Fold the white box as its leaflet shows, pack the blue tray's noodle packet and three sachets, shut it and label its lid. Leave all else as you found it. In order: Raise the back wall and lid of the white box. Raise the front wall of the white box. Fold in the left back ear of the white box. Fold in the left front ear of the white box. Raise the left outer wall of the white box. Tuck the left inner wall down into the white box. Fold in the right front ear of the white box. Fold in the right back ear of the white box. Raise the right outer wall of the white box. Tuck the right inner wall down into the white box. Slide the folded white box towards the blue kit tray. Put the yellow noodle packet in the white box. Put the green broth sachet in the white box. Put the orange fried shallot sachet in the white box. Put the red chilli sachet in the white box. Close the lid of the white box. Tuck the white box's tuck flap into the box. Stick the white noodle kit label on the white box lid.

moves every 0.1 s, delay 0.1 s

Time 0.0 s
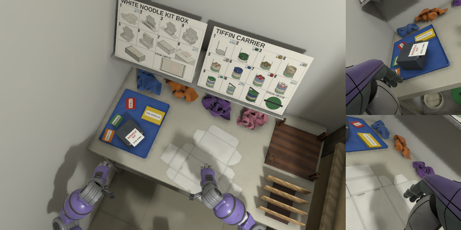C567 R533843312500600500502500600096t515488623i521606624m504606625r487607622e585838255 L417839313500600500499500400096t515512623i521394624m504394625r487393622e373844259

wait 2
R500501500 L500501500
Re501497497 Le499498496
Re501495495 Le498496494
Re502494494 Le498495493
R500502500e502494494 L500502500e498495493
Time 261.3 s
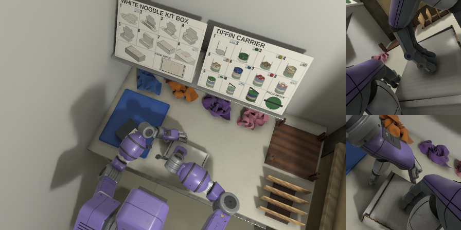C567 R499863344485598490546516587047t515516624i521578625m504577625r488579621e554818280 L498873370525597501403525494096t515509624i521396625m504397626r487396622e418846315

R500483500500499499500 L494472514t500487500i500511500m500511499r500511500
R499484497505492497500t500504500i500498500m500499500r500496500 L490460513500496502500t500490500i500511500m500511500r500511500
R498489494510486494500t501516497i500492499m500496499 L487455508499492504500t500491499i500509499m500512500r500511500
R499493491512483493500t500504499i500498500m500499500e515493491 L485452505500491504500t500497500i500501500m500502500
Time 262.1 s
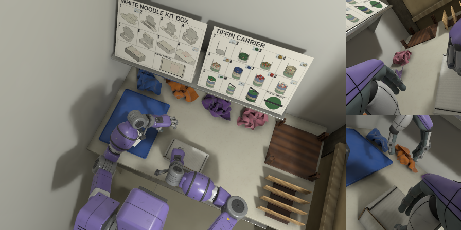C567 R498854340500599512514489598027t516528624i521569625m504571625r488573621e562813276 L486840378519598506406520474056t515486624i521416626m504415625r487414622e413835324

R498499498503495499500 L461473516502486495500
R487498500506490502500 L459476517503485494500i500498500
R476497501511482505500 L459476518502485495500
R472496501514479506500 L460476518502485495500
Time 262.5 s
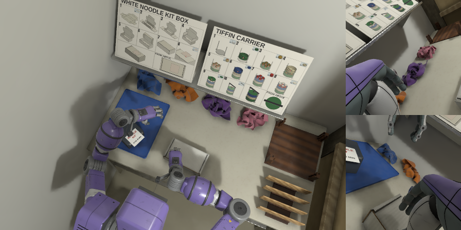C567 R494853340497598521498479598037t515521625i521573625m504573625r488573621e564814273 L468828386524596514415528455060t515490624i521416626m504415625r487415622e402833323

R471496500515478506500e505508489 L463478516503486495500
R470496500515477506500e504507490 L477487510502491497500
R470496501516477506500e502509491
R472497502515478507500
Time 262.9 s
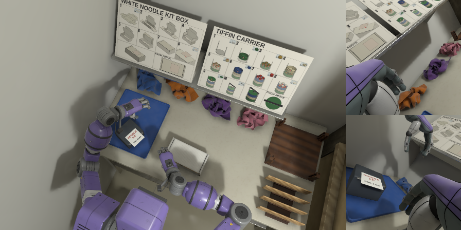C567 R480850341479590538469457585037t515521625i521573625m504573625r488573621e566817269 L456820391527594521426534442060t515490624i521415626m504415625r487415622e394831322

R471497503515477507500
R469498505514478506500 L500500500
R466498509514479505500
R465501519509487504500
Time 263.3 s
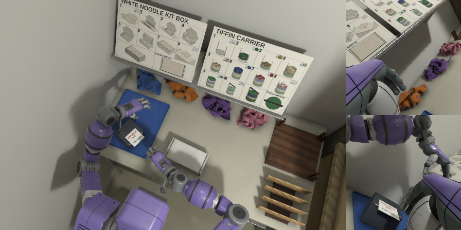C567 R466849342457578546449437559037t515521625i521573625m504573625r488573621e565821268 L456820391527594521426534442060t515490624i521415626m504415625r487415622e394831322

R466503526504494502500 L500500500
R478502518501498501500
R493500506
hold
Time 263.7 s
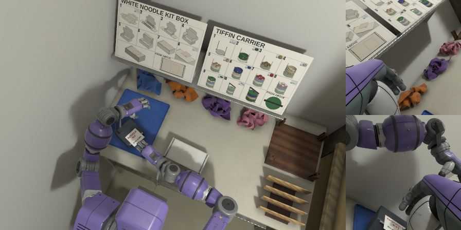C567 R454849350451574546446433550037t515521625i521573625m504573625r488573621e554824276 L456820392527594521426534442060t515490624i521415626m504415625r487415622e394831322

hold
R498511505
R495521509
R493524510
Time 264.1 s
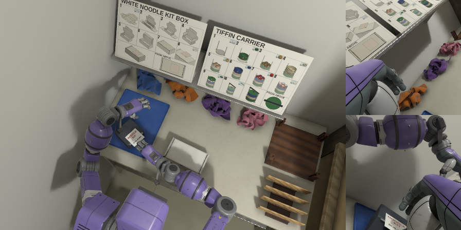C567 R453852351451574546446432551037t515521625i521573625m504573625r488573621e553826276 L456820391527594521426534442060t515490624i521415626m504415625r487415622e394831322

R491522510
R491514510
R490506509
R490501509
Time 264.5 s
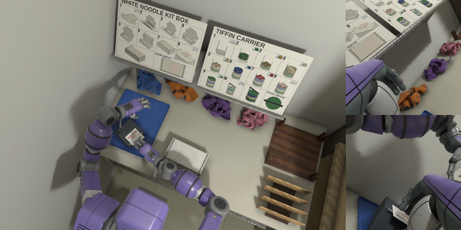C567 R450860356451574546446432550037t515521625i521573625m504573625r488573621e546832277 L456820391527594521426534442060t515490624i521415626m504415625r487415622e394831322

R491500509
R491500509
R491501509
R494500505
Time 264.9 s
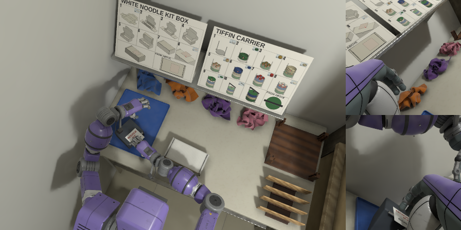C567 R445860360451574546446432551037t515521625i521573625m504573625r488573621e541831280 L456820391527594521426534442060t515490624i521415626m504415625r487415622e394831322

hold
hold
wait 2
Rt500507500i500495500m500495500r500495500
hold
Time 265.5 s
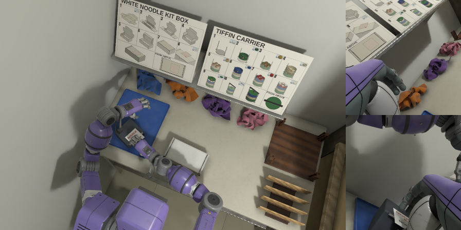C567 R444860361451574546446432551037t515521625i521573625m504573625r488573621e539831281 L456820391527594521426534442060t515490624i521415626m504415625r487415622e394831322

Rt500507500m500495500r500495500
Rt500506500i500495500m500495500r500495500
Rt500505500i500495500m500495500r500495500
Rt500505500m500495500r500495500
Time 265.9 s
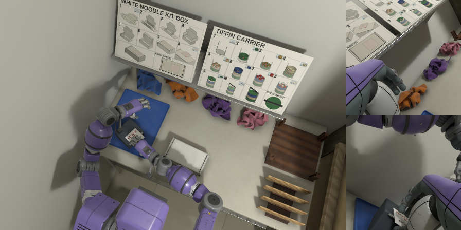C567 R444860361451574546446432551024t515529625i521567625m504567625r488567622e539831281 L456820391527594521426534442060t515490624i521415626m504415625r487415622e394831322

Rt500505500i500495500m500495500r500495500
Rt500505500i500495500m500495500r500495500
R500500501t500505500i500495500m500495500r500495500
Rt500505500i500495500m500495500r500495500
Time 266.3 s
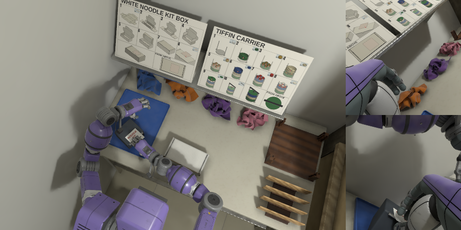C567 R444860361451574546446432551011t515535625i521561625m504560626r488560622e539831281 L456820391527594521426534442060t515490624i521415626m504415625r487415622e394831322

R500500500499500500500t500505500i500495500m500495500r500495500
Rt500506500i500495500m500494500r500495500
Ri500494500m500499500r500495500
Rt500505498i500498499m500498498r500495500
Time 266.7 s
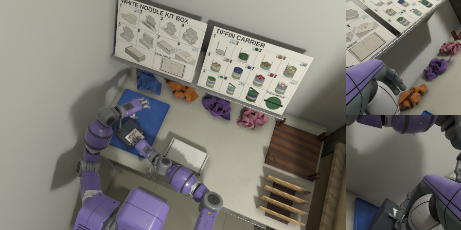C567 R444860361451574546446433551001t515539625i521556626m504555626r488554622e539831282 L456820391527594521426534442060t515490624i521415626m504415625r487415622e394831322

Rt501510496i500496498m500497498
Rt501515494i499493496m500494497
Ri499491496
hold
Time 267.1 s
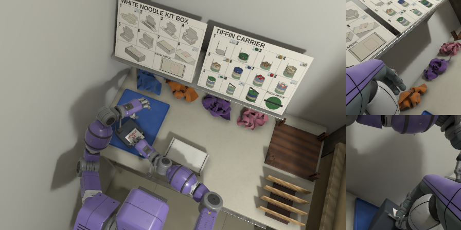C567 R444860361451574546446433551000t515543624i521555626m504556626r488550622e539831282 L456820391527594521426534442060t515490624i521415626m504415625r487415622e394831322

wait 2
R500501500m501493497
R500500501
R500499501
R499498501
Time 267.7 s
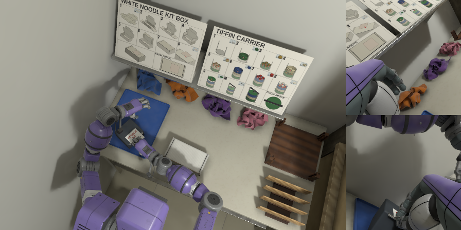C567 R444860361451574546446433551000t515543624i521555625m504555626r488549622e539831282 L456820391527594521426534442060t515490624i521415626m504415625r487415622e394831322

hold
hold
hold
hold
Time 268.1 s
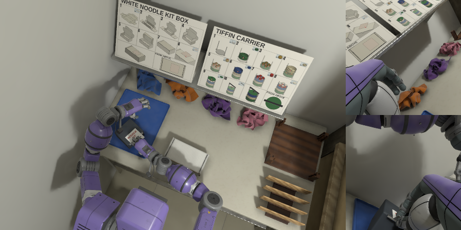C567 R444859361451574546446433551000t515543624i521555625m505555625r488549622e539830282 L456820391527594521426534442060t515490624i521415626m504415625r487415622e394831322

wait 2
R499497501
R499493501
R499491501
R499491500
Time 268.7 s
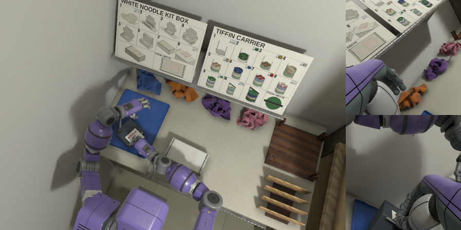C567 R444858362451574546446433551000t515543624i521554625m505554625r488549622e539829283 L456820391527594521426534442060t515490624i521415626m504415625r487415622e394831322

R499489499
R499486498501500500500t502512495m500497498
R499477497
R500467496t502515494m499499499e511475509
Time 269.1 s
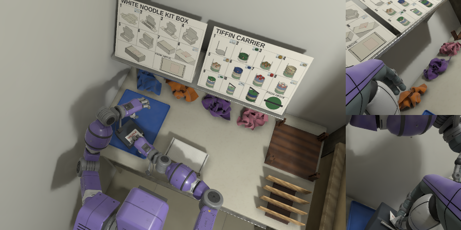C567 R444856362452575546446433552000t515541625i521554625m505552624r488549622e539827284 L456820392527594521426534442060t515490624i521415626m504415625r487415622e394831322

R501461496t502519493i500495498m500499500e513469510
R503461496t502520493e511473507
R503474496t502516494e507483504
Rt502511496i499492497e502494502
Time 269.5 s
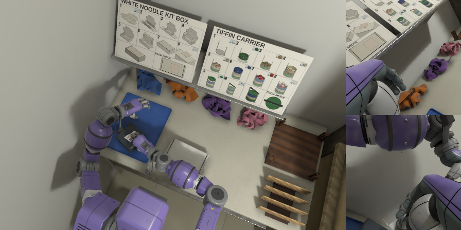C567 R444844362451574546446433551000t514543624i521553625m504551624r488549622e544817287 L456820392527594521426534442060t515490624i521415626m504415625r487415622e394831322

R500504502m500497499
hold
Rt502511496m500497498
R500499500
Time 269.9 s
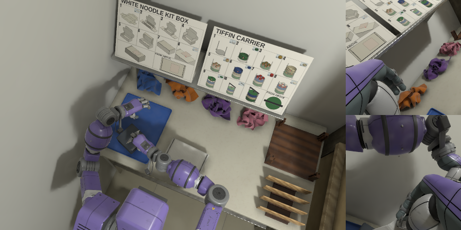C567 R444840361451574546446433551000t515544624i520554625m505552625r488549622e544815288 L456820391527594521426534442060t515490624i521415626m504415625r487415622e394831322

R498496501
R497492502
R498487502
R500484501
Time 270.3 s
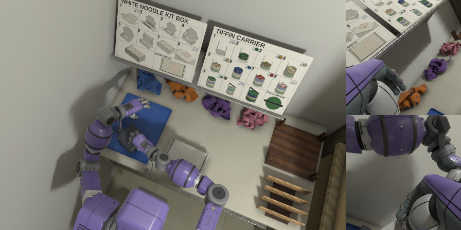C567 R443839361451574546446433551000t515544624i520554625m505552624r488549622e544814288 L456820391527594521426534442060t515490624i521415626m504415625r487415622e394831322

R500489500
hold
hold
hold
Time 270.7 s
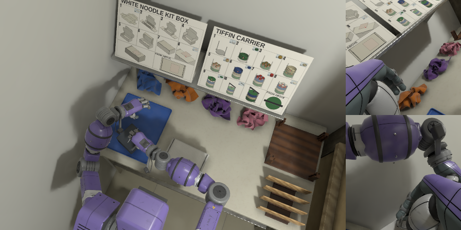C567 R443834362451574546446433551000t515544624i520554625m505552624r488549622e544810289 L456820391527594521426534442060t515490624i521415626m504415625r487415622e394831322

R518500493504500501500t503511496i500492497m500496498
R536501486508500503500
R544501484509500504500
R543502485509500503500
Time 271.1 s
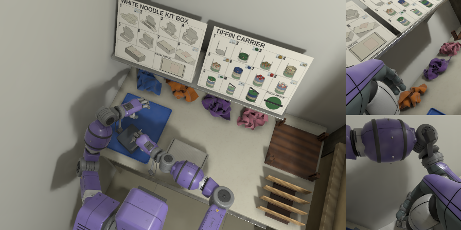C567 R451834359450570551448429547000t515544624i521554625m504552624r488549622e551815283 L456820391527594521426534442060t515490624i521415626m504415625r487415622e394831322

R543504485509500503500
R542505485508500503500 L501501499500502501500
R542507485508500503500 L509504490498512506500
R542508485508500503500 L517508480496522511500
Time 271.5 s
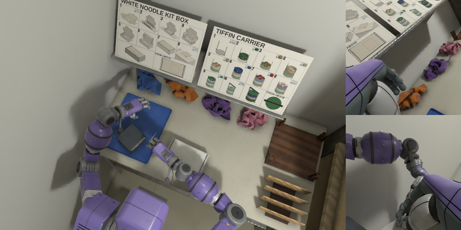C567 R470835353447561559451421537000t515543624i521554625m504552624r488549622e563825267 L456820391526594521425534443060t515490624i521415626m504415625r487415622e394831322

R542509485507500503500 L521510476496527513500e517488514
R542509486507500502500 L522510475496528513500
R542509486507500502500 L522511475496528514500
R540509486507500503500 L521514474495527514500
